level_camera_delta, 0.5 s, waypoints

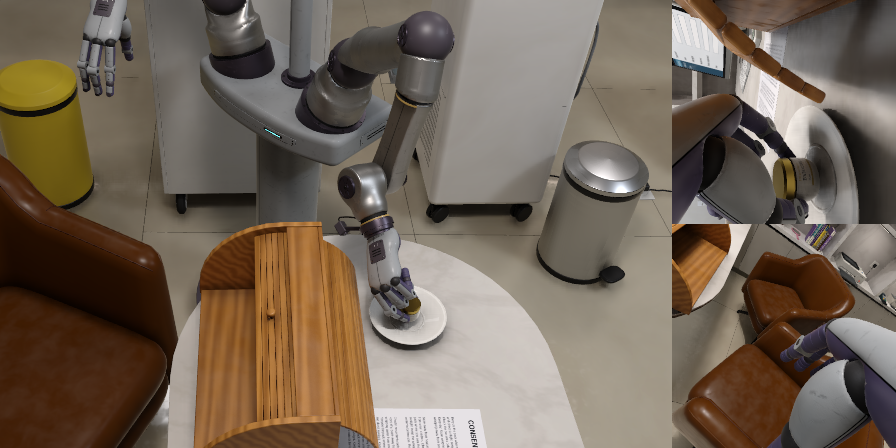R -375 929 1396, 0 100 0, -20 0 -98, 106, tips 16 -12 136, 28 115 137, 6 116 138, -18 116 134. L 213 1186 1042, 64 74 -19, 22 5 97, 13, tips 16 -24 137, 25 -76 138, 6 -32 78, -11 -28 70. Camera 1228, 4 68 73, 100 -6 0

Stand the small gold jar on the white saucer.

L500509500500500500487t502487498i499514497m500500500r500500500
